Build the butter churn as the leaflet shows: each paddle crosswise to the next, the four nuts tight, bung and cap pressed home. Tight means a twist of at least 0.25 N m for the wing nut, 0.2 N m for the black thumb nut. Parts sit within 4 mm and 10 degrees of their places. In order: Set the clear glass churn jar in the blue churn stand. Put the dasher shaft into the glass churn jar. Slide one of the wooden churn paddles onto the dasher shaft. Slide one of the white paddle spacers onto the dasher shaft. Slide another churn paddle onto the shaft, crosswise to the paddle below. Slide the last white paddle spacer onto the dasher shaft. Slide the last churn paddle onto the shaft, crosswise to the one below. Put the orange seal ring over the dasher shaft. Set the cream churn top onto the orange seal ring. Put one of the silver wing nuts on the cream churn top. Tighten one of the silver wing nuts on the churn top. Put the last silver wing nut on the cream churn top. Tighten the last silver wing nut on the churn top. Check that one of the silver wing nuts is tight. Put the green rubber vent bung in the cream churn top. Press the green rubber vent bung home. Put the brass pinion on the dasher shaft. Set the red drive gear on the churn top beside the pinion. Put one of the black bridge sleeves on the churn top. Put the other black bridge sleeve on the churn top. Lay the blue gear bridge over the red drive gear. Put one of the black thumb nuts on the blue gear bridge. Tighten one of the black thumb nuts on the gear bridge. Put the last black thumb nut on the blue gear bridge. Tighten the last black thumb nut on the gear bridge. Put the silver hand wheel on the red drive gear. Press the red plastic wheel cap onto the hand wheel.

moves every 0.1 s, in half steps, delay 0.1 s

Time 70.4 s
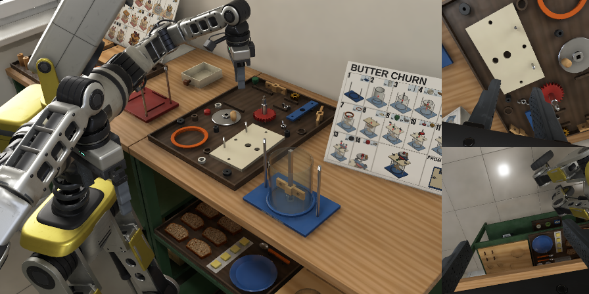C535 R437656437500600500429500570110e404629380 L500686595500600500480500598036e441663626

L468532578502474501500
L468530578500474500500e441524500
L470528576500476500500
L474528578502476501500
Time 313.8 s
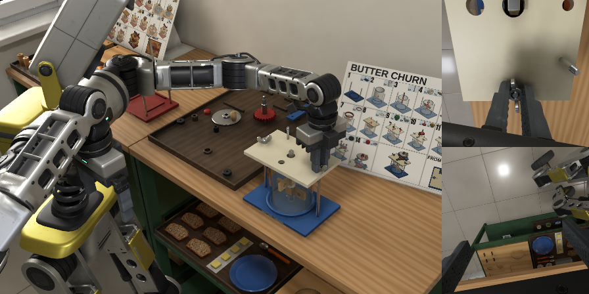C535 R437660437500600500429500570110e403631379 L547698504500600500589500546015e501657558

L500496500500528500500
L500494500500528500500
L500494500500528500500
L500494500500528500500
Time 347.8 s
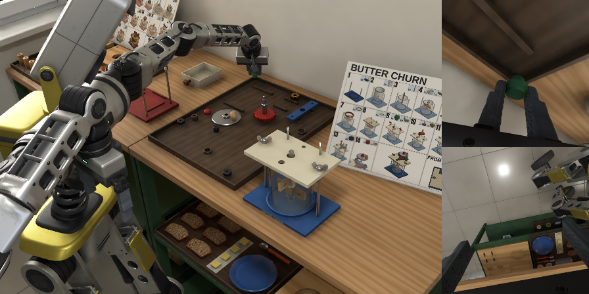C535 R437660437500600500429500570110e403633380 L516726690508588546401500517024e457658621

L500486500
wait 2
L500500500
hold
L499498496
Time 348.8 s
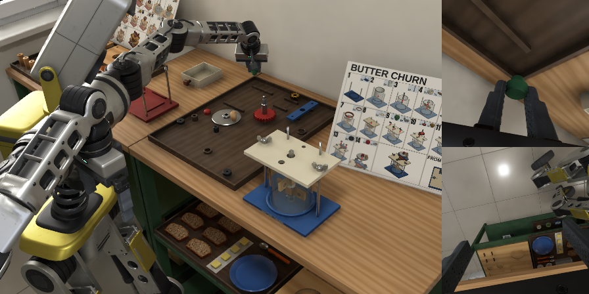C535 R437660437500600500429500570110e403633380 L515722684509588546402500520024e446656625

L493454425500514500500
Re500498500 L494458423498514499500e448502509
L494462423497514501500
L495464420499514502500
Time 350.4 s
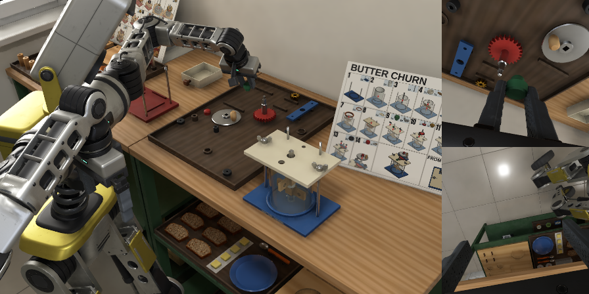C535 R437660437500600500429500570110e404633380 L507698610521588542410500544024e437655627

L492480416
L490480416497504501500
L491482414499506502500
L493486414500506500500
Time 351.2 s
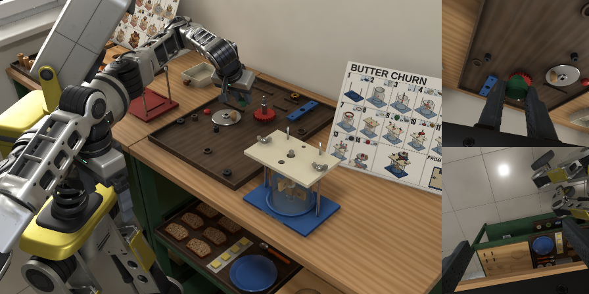C535 R437660437500600500429500570110e404633380 L504691575523588541414499551024e464652617

L508482414500506500500e575456446
L512484409500508500500e572450437
L516484410498508499500e561442431
L513486413497508501500e549436429
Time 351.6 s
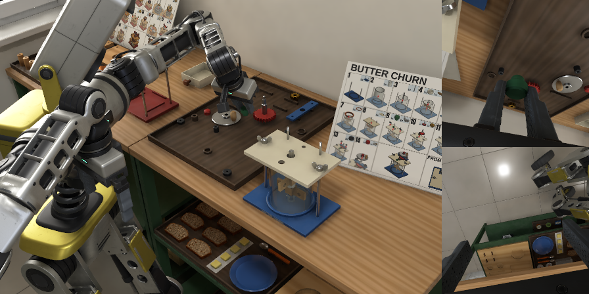C535 R437660437500600500429500570110e404633380 L506687556526588540416500555024e480641603

L512488415498508499500e538430424
L516490416500506500500e529428419
L524492417500504500500e526442418
L537498422
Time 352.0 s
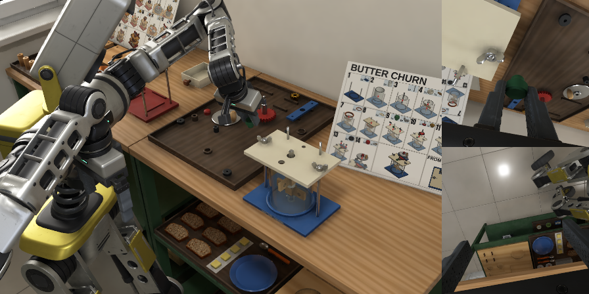C535 R437660437500600500429500570110e404633380 L509684537527588539419499558024e488626585

L547502430498502499500
L552504434
L552506438
L544510450e515502446
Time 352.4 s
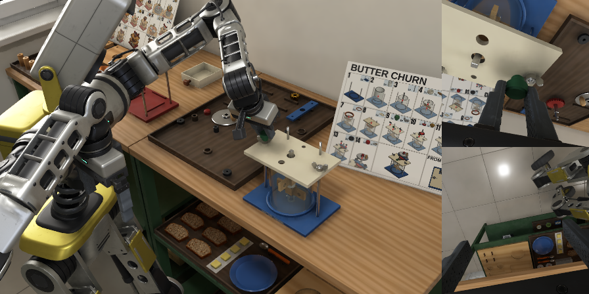C535 R437660437500600500429500570110e404633380 L519685521527588538419500559024e493626569

L532516465
L519522482
L508526495
L503526499
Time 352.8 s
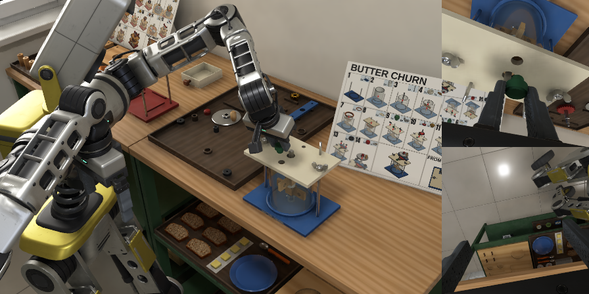C535 R437660437500600500429500570110e404633380 L525689515528588538420500559024e495628563

L500526500
L500522500
L498516499
hold
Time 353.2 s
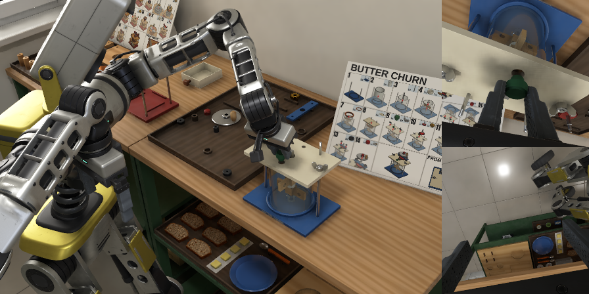C535 R437660437500600500429500570110e404633380 L525694514528588538420500559024e496630563

L500502500
hold
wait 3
L501498503
hold
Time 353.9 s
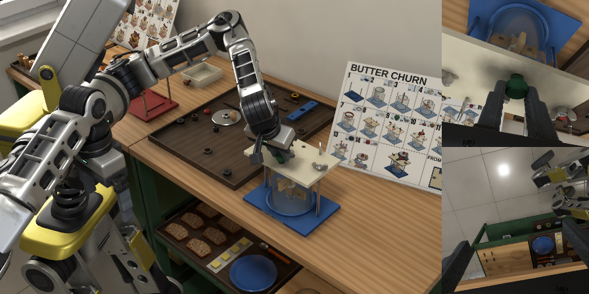C535 R437660437500600500429500570110e404633380 L525694514528588538420500559024e496630563

L502500501
L503502499
L501504498
L501504498
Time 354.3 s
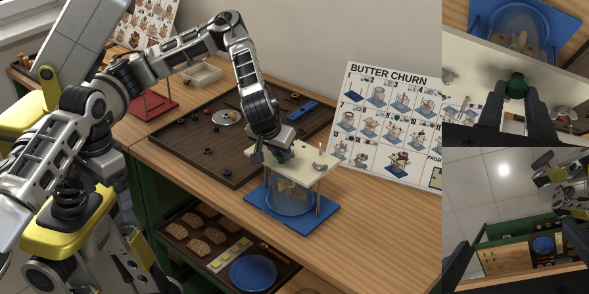C535 R437660437500600500429500570110e404633380 L526695515528588538420500559024e496630563

L500504500
L501504498
L501506498
L501506498
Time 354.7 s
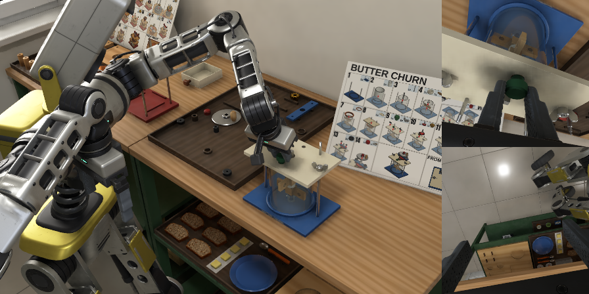C535 R437660437500600500429500570110e404633380 L525695515528588538420500559024e497631563

L501506498
L501500498
hold
hold
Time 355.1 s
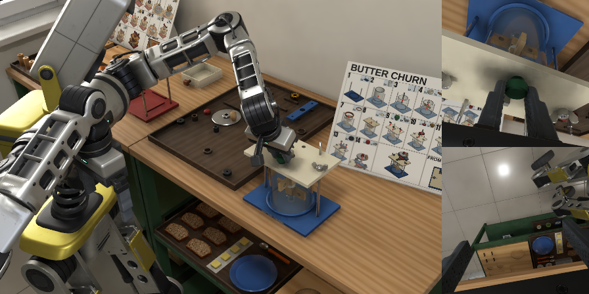C535 R437660437500600500429500570110e404633380 L525696515528588538420500559024e497631563

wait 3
L501502498
L501508498
L501512498
L501516498
L501516498
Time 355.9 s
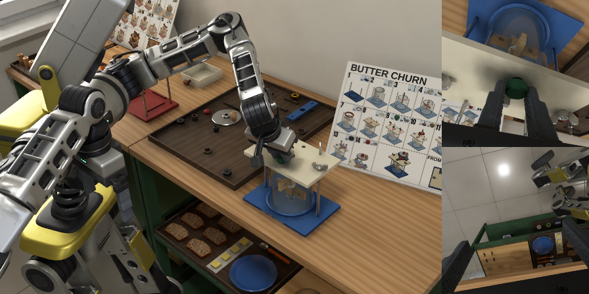C535 R437660437500600500429500570110e404633380 L525697515528588538419500559024e497631562

L501514498
L501512498
L501516498
L501518498
hold
hold
L501520498
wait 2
L501518498
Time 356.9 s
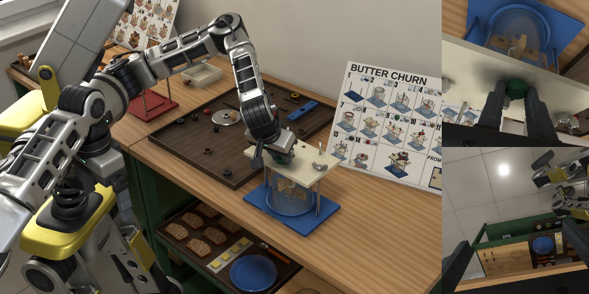C535 R436660437500600500429500570110e404633380 L525697515529588539419500559024e497632562

hold
hold
L501520498
hold
hold
L501518498
hold
hold
L501520498
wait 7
L503506499500500500500
L502514501499500502500
L500518500
L501500498
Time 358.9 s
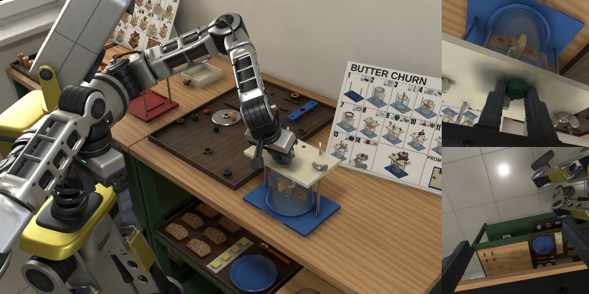C535 R436660437500600500429500570110e404633380 L525697515529588539419500559024e497632562

hold
hold
hold
hold
hold
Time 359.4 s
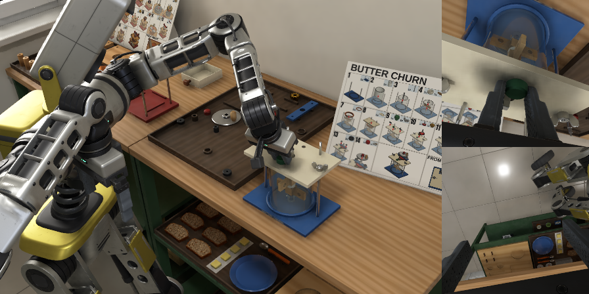C535 R437660437500600500429500570110e404633380 L525697515528588539419499559024e497632562

L501502498498500499514
L501502498498500499507
hold
L499500502
hold
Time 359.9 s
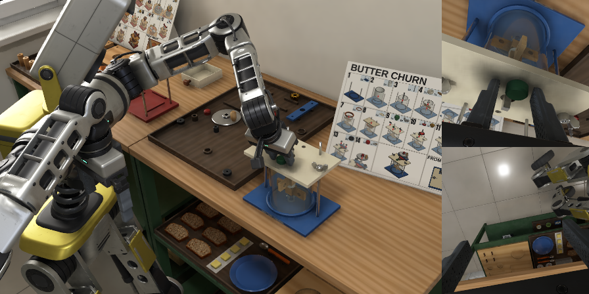C535 R437660437500600500429500570110e404633380 L526697514528588538419500559038e497632563

hold
hold
hold
L500498500
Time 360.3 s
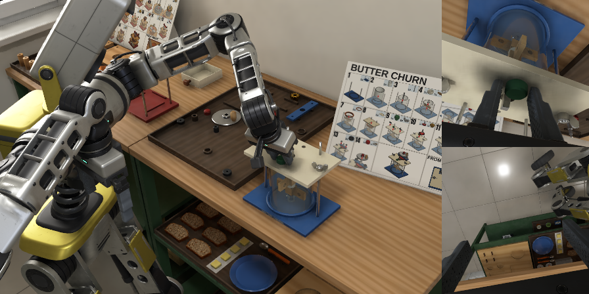C535 R437660437500600500429500570110e404633380 L525697515528588538419500559031e497632563

L502494501
L502492501
hold
hold
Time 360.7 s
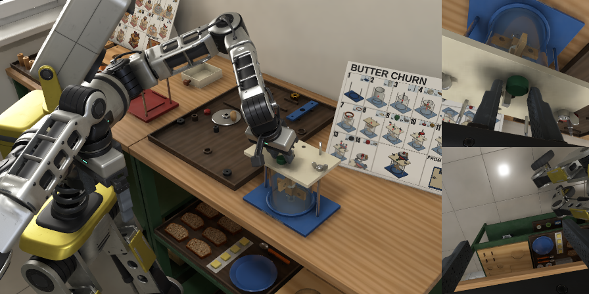C535 R437660437500600500429500570110e404633380 L526696515528588538419500559031e497632563

L500502500499500502469
hold
hold
hold
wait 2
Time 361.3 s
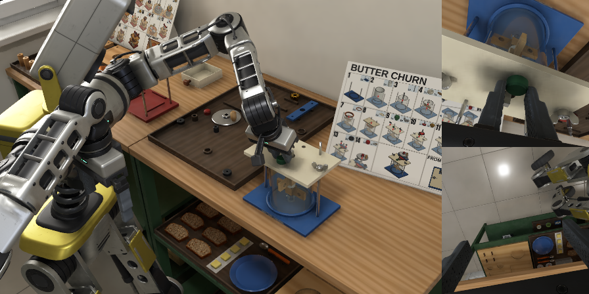C535 R437660437500600500429500570110e404633380 L526696515527588538419500559024e497632563

hold
L500508500
L500514500
L500518500
L500520500
hold
L500522500
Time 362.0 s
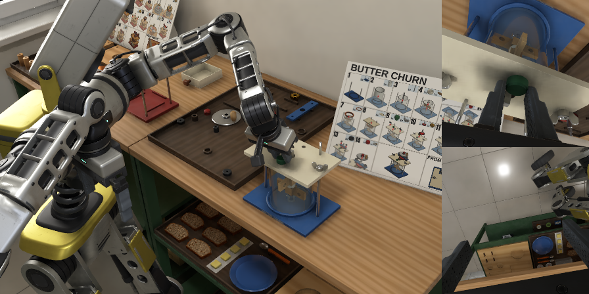C535 R436660437500600500429500570110e404633380 L526696515529588538419501559024e497632563

hold
hold
hold
hold
L500520500
hold
hold
hold
L501522498
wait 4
L500520500
hold
hold
hold
L501516498
L501510498
L501504498
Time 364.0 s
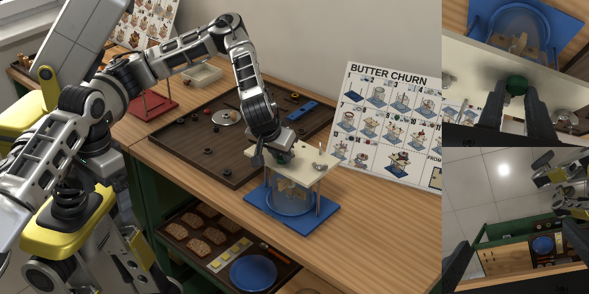C535 R436660437500600500429500570110e404633380 L526696515528588538419500559024e497632563

L500498500
L501492498
L501488498
L501488498
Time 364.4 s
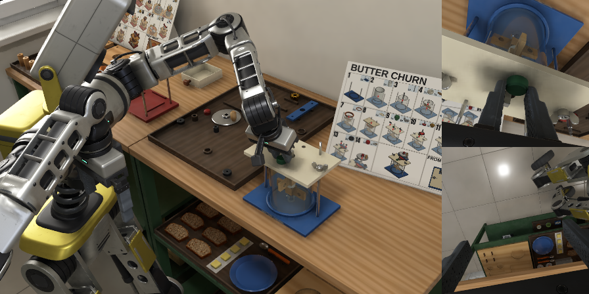C535 R437660437500600500429500570110e404633380 L526696515527589538419499559024e497632563

hold
L501496498
hold
hold
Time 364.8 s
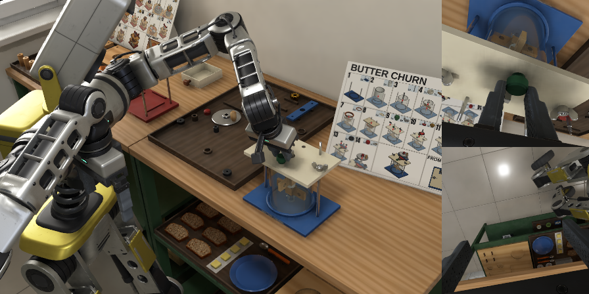C535 R437660437500600500429500570110e404633380 L526695515527589538419499559024e497631563

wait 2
L500496500
L500494500
L500494500
L502498501
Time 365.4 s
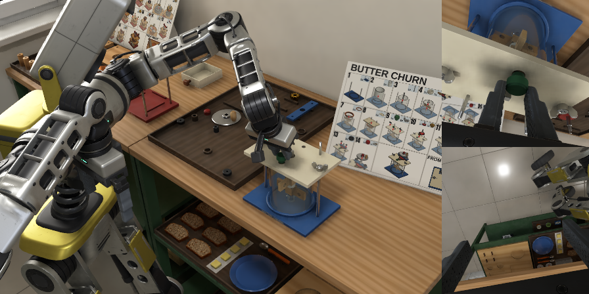C535 R437660437500600500429500570110e404633380 L526693515528589537419500559024e497631563

hold
L499504502
L500506500
L500506500
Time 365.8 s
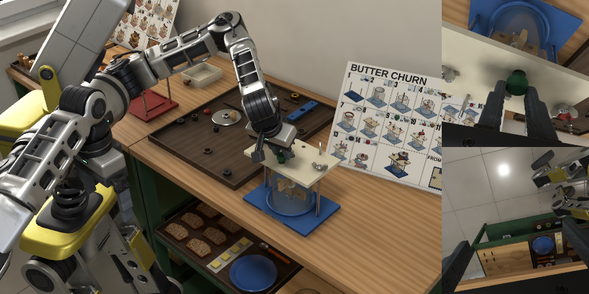C535 R437660437500600500429500570110e404633380 L526694515527589538419500559024e497631564

L502506501
hold
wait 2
L502504501
L502510501
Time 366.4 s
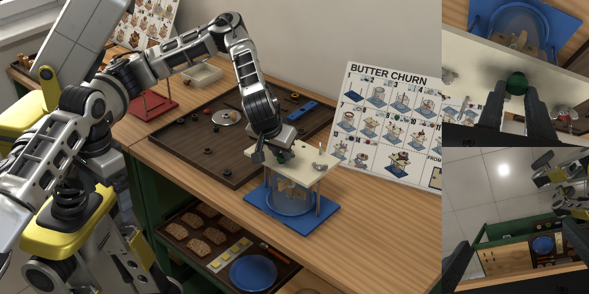C535 R437660437500600500429500570110e404633380 L526694515527589538419500559024e497632563

L502516501
L502518501
L502518501
L502516501
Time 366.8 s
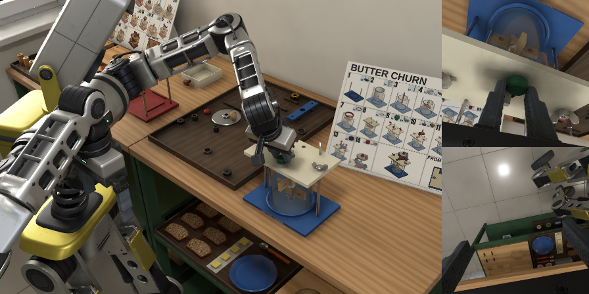C535 R436660437500600500429500570110e404633380 L526696515528588538419500559024e497632563

L502518501
L502520501
L502522501
L502524501
hold
